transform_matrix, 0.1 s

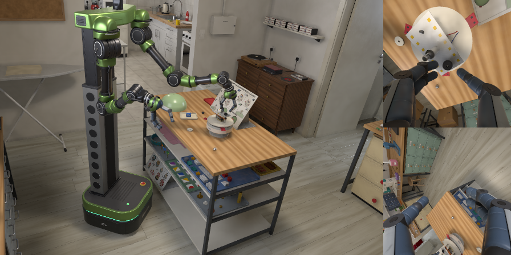R 505 -361 327, 62 -12 -78, -78 -1 -62, 72, tips 0 -45 145, 12 44 147, -12 44 147. L 741 237 212, -7 -1 -100, 98 20 -7, 35, tips 0 27 146, 12 -25 146, -12 -25 146. Base. Camera 1010 -1755 1093, -22 86 -47, 95 29 9
right matrix: -0.070 -0.783 0.619 0.505 -0.993 -0.006 -0.119 -0.361 0.097 -0.623 -0.777 0.327; gripper: 0.072; thumb: 0.000 -0.045 0.145; index: 0.012 0.044 0.147; middle: -0.012 0.044 0.147
left matrix: -0.201 0.977 -0.071 0.741 0.980 0.200 -0.014 0.237 0.000 -0.072 -0.997 0.212; gripper: 0.035; thumb: 0.000 0.027 0.146; index: 0.012 -0.025 0.146; middle: -0.012 -0.025 0.146
base: 0.000 0.000 0.000

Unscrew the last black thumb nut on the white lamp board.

right matrix: -0.070 -0.782 0.619 0.505 -0.993 -0.006 -0.119 -0.362 0.097 -0.623 -0.776 0.327; gripper: 0.073; middle: -0.012 0.045 0.147
left matrix: -0.201 0.977 -0.069 0.741 0.980 0.201 -0.014 0.238 0.000 -0.070 -0.998 0.207; gripper: 0.036
